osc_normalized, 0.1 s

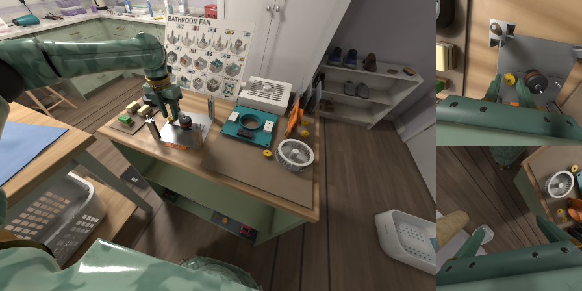R 418 -359 1114, 0 0 -100, 50 87 0, 110. L 560 300 909, 0 0 -100, -8 -100 0, 33. Base. Head 14 51. Camera 186 19 1263, 61 16 -78, 25 -97 0

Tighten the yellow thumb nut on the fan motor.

[0.000, 0.000, 0.000, 0.000, 0.000, 0.000, -1.00, -0.004, -0.002, 0.003, 0.000, -0.001, 0.309, 0.40, 0.000, 0.000, 0.000, 0.000, 0.000]
